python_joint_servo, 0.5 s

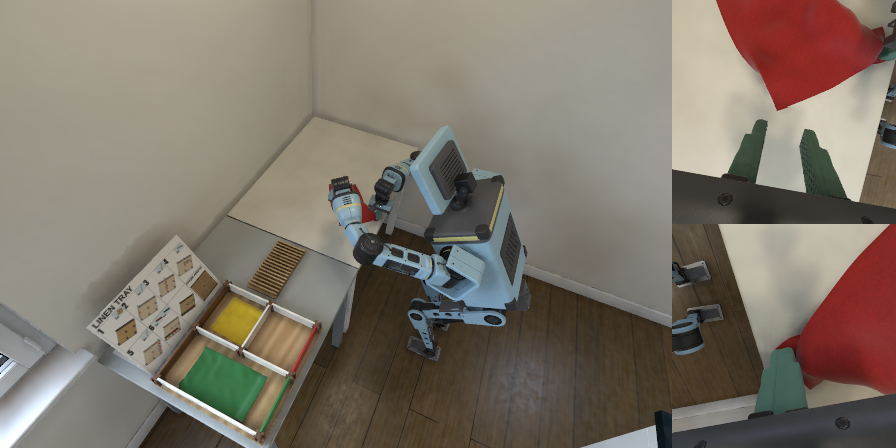R joints 117 22 -80 104 85 -98 -11, 478 -52 817, 0 0 -100, 100 4 0, 0. L joints 138 23 -92 72 -71 84 -41, 621 87 939, 4 -26 -97, -100 0 -4, 33. Torso joints 285. Base. Camera 183 1139 2191, 26 -59 -77, -89 -45 4
right.servo_j([2.042, 0.382, -1.397, 1.814, 1.483, -1.716, -0.192])
right.gripper.move(0.000)
left.servo_j([2.417, 0.399, -1.601, 1.256, -1.238, 1.475, -0.710])
left.gripper.move(0.033)
torso.move(0.285)
base.move(0.000, 0.000, 0.000)

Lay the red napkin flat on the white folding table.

right.servo_j([2.026, 0.387, -1.404, 1.841, 1.469, -1.709, -0.170])
left.servo_j([2.416, 0.398, -1.601, 1.254, -1.238, 1.475, -0.711])
left.gripper.move(0.032)
